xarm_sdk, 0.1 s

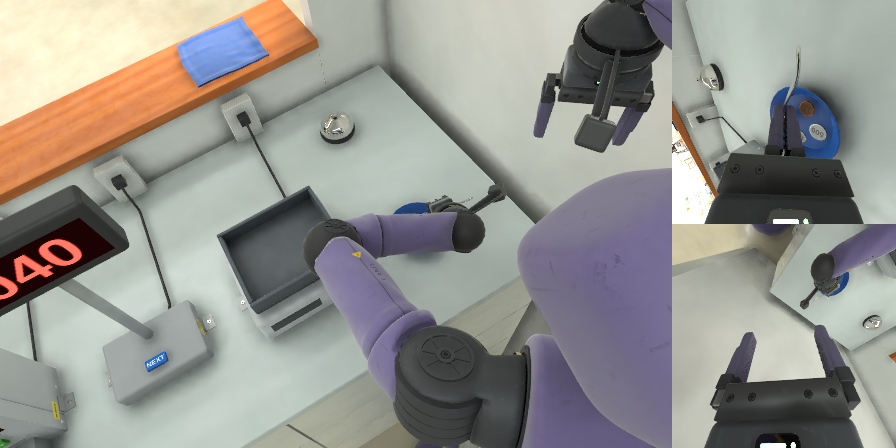R 322 65 418, 0 0 -100, 0 100 0, 68. L 420 229 54, 61 35 -71, -55 -46 -70, 2. Camera -67 166 827, 46 27 -85, 27 -95 -15
right.set_servo_cartesian([322.4, 65.5, 418.4, -179.9, -0.1, 180.0])
right.set_gripper_position(850)
left.set_servo_cartesian([420.5, 229.0, 54.3, -135.6, -4.9, -55.4])
left.set_gripper_position(21)

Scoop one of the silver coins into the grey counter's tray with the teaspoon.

right.set_servo_cartesian([322.5, 65.2, 418.5, -180.0, 0.0, 180.0])
left.set_servo_cartesian([428.0, 236.9, 59.9, -149.4, -8.3, -51.3])
left.set_gripper_position(0)
